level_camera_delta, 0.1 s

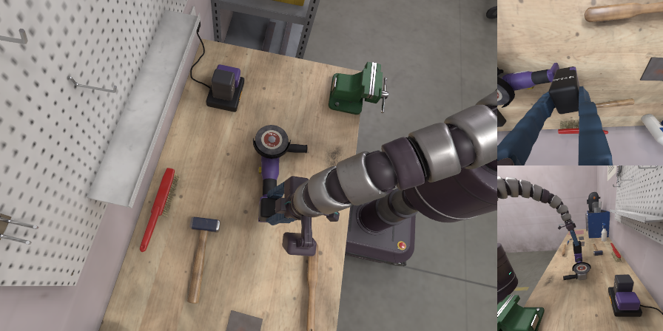R 104 908 180, -26 97 1, -5 0 -100, 58. Camera 1074, 3 94 35, 100 -4 0

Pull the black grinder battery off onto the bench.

R500498500501500500472
